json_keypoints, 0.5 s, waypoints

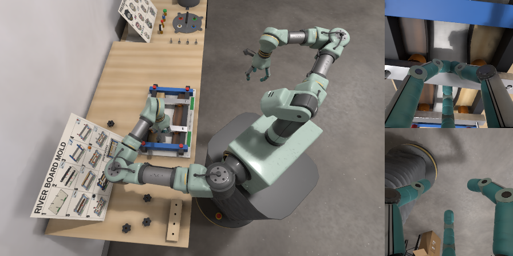R 334 -355 170, 0 1 -100, -29 -96 -1, 64, tips 0 -40 147, 35 20 147, -35 20 146. L 437 200 83, 1 -3 -100, 17 99 -3, 16, tips 0 8 144, 5 1 144, -29 -20 146. Base. Camera 6 358 1002, 34 -27 -90, -65 -76 -1
{"right": {"points": [333.8, -355.7, 289.8, 346.0, -314.7, 170.0, 321.9, -395.3, 169.6], "thumb": [0.0, -40.0, 146.9], "index": [34.7, 20.0, 146.8], "middle": [-34.7, 20.0, 146.5]}, "left": {"points": [435.1, 203.9, 203.3, 439.6, 218.3, 82.9, 433.5, 182.6, 83.9], "thumb": [0.0, 8.2, 144.0], "index": [5.3, 0.5, 144.1], "middle": [-28.8, -19.6, 146.1]}, "base": [0.0, 0.0, 0.000]}

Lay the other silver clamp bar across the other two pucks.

{"right": {"points": [334.5, -355.2, 289.6, 346.5, -314.5, 169.8, 322.5, -394.9, 169.5], "thumb": [0.0, -40.8, 146.4], "index": [35.1, 20.2, 146.5], "middle": [-35.2, 20.4, 146.5]}, "left": {"points": [435.6, 204.5, 204.0, 440.7, 222.3, 83.4, 433.3, 179.5, 84.6], "thumb": [0.0, -16.6, 126.1], "index": [-27.9, 15.7, 112.3], "middle": [9.3, 4.9, 122.3]}, "base": [0.0, 0.1, 0.000]}
